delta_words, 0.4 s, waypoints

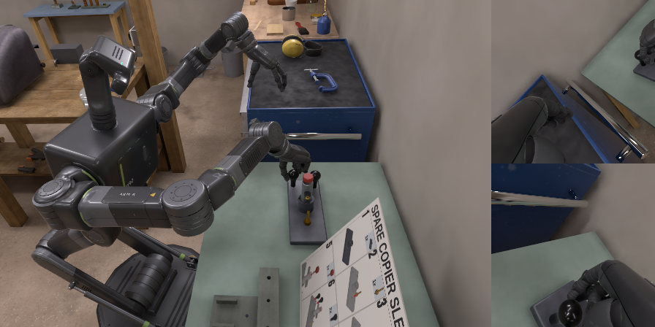R 110 722 812, 0 100 0, 90 0 44, 22, tips 10 22 124, 19 72 125, 7 45 65, -10 42 58, -22 41 53. L 39 559 1093, 0 100 0, -95 0 30, 96, tips 15 12 123, 21 -106 124, 4 -106 125, -13 -107 122, -28 -104 102. Base. Camera 1617, -4 64 77, 100 6 0

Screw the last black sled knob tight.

R right 0 close 22t492517500i510483498m500500503r500500502l501500501 L right 0 tipaway 0 B500500500
